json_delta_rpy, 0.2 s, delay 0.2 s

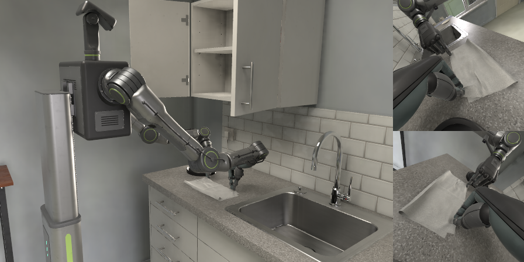R 667 -216 942, -10 5 -99, -1 100 5, 0, tips 17 50 149, 20 62 150, 8 53 75, -12 51 67, -26 50 60. L 670 -10 941, -14 -4 -99, 1 100 -4, 0, tips 18 -45 149, 20 -61 149, 8 -53 75, -12 -51 66, -26 -50 60. Camera -367 -1329 1530, 57 80 -20, 81 -58 0

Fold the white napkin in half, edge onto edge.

{"right": {"position": {"x": 0.2, "y": 0.1, "z": 0.4}, "thumb": {"thumb_x": -0.4, "thumb_y": -6.1, "thumb_z": 1.4}, "index": {"index_x": -0.9, "index_y": 5.7, "index_z": 2.4}, "middle": {"middle_x": 0.0, "middle_y": -0.5, "middle_z": 2.0}, "ring": {"ring_x": 0.0, "ring_y": 0.2, "ring_z": 1.4}, "little": {"little_x": 0.2, "little_y": -0.3, "little_z": 1.4}}}
